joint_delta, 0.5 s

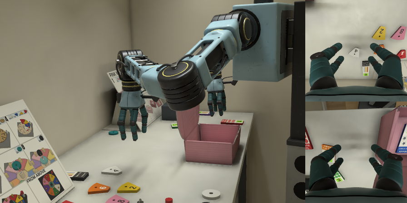R joints 58 61 -84 137 69 -89 -28, 284 -176 910, -10 -2 -99, -23 97 1, 68, tips 19 -42 131, 19 42 131, -19 42 131, -19 -42 131. L joints -4 66 -3 129 66 -99 -39, 350 326 942, 0 0 -100, -25 97 0, 63, tips 19 40 131, 19 -40 131, -19 -40 131, -19 40 131. Torso joints 752. Base. Camera -316 1237 1263, 53 -82 -20, -84 -54 -4

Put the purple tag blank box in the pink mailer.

R505654540375565567230504t500498500i500502500m500502500r500498500 L502500498500499499500501t500500500i500500500m500500500 B500500500
